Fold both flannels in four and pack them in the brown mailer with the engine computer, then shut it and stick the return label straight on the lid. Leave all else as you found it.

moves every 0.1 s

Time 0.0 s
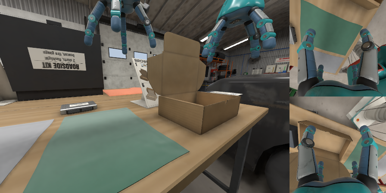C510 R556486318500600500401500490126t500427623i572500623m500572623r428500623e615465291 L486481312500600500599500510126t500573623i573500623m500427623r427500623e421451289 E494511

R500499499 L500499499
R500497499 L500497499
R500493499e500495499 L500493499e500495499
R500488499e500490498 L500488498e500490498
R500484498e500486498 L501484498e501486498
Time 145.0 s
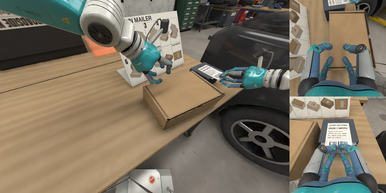C548 R590570338454550573578562508006t500490623i511500624m500510624r489500624e635489254 L514551321562573527575452455040t500527623i526500623m500474623r474500623e413486296 E500548

Rt500505500i499500500m500498500r506500500
Rt500500499i499500499m500499499r504500500
Rt500508495i484500491m500485491r513500492
R500493500t500516488i473500481m500473480r524500482
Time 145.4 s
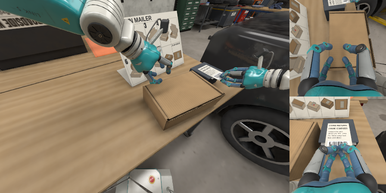C548 R590569339453550573578562508001t500493623i509500624m500508623r492500623e635489254 L514551321562573527575452455040t500527623i526500623m500473623r474500623e413486296 E500548

R501484500t500522484i466500472m500467472r530500474
R501475499i468500473m500469474
R501464497t500519486i470500474m500470475r527500477e510477491
R497455497i470500475m500471476r527500478e511474488
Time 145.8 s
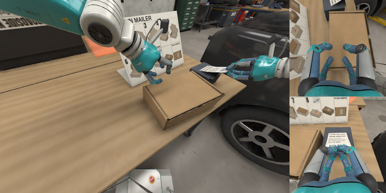C548 R590557339454550573578561508000t500495621i506500622m500506622r494500622e638483252 L514551321562573527575452455040t500527623i526500623m500473623r474500623e413486296 E500548

R494449496t500517488i473500478m500474479r524500481e511470486
R487457491t500513492i478500484m500479485r519500487
R479476487500501500500
R474490485500503500500
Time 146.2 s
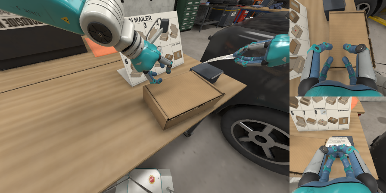C548 R584543335455550574579562507000t500494622i506500622m500506622r494500622e640469250 L514551321562573527575452455040t500527623i526500623m500473623r474500623e413486296 E500548

R471496483500503500500r519500487
R465501478500503500500
R460504474500504500500
R457504473500504500500
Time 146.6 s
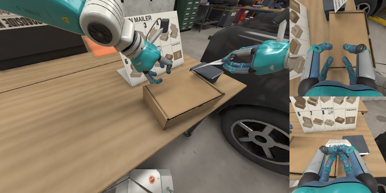C548 R568544325459550576579562502000t500494622i506500622m500506622r494500622e636466258 L514551321562573527575452455040t500527623i526500623m500473623r474500623e413486296 E500548

R456503473500504500500
R456502473500504500500
R458502474500504500500
R466501480500503500500t500514491i477500483m500479486r518499488e478520523
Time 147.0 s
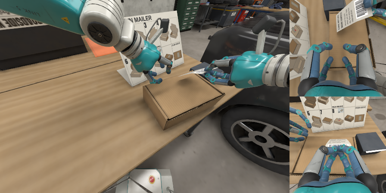C548 R549546314463550578579562498000t500494622i506500622m500506622r494500622e628474269 L514551321562573527575452455040t500527623i526500623m500473623r474500623e413486296 E500548

R476500486500502500500
R488499492
hold
hold
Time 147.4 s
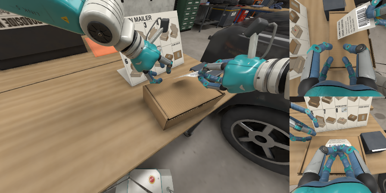C548 R545546312464550579579561497000t500494622i506500622m500506622r494500622e624478274 L514551321562573527575452455040t500527623i526500623m500473623r474500623e413486296 E500548

hold
hold
R501509501i476499482r518499488 L510500501
R502519501 L521502504
R504523497 L529505506
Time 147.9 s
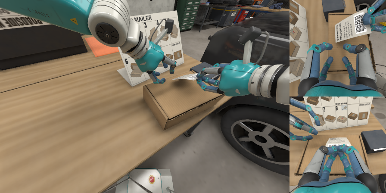C548 R545550312464550579579561497000t500494622i506500622m500506622r494500622e623481273 L518552322562573527575452455040t500527623i526500623m500473623r474500623e418487297 E500548

R505522494 L531507507
R503521492e497515497 L531507507e535503501
R502519493i476499481r517499488e495514499 L530507507
R502516495 L528508508
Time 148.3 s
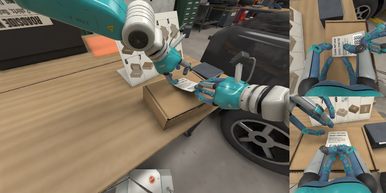C548 R547561310464550579579562497000t500494622i506500622m500506622r494500622e622489272 L531556326562573527575452455040t500527623i526500623m500473623r474500623e433489297 E500548

R501513496 L526510508
R500506498i476499481r517499489 L521510507
L514511505
L507512503
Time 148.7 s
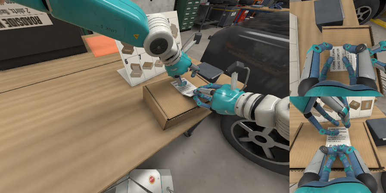C548 R547565309464550579579561497000t500494622i506500622m500506622r493500622e622491271 L541561329562573527575452455040t500527623i526500623m500473623r474500623e445492294 E500548

L502511500
Ri475499480r517499489 L500506498
Rt500515490i477500483m500477484r519499488
Rr519499488 L500503499500500500500r497500501
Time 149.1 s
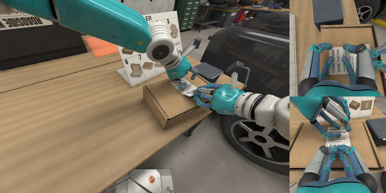C548 R547565309464550579579561497000t500494622i506500622m500506623r493500622e622491272 L541564329563573527575452455038t500527623i526500623m500476622r476500622e446493293 E500548

Rt500517488i474500480m500475481r522499485 Lm500497501r496500502
Rt500515490i477500483m499477484r519499488 Lr495500502
Rt500512492i481500487m500481488r515499490 Lm500496502
R500496499t500504497i493500496m500493496r505500497 Lm500495502r494500502
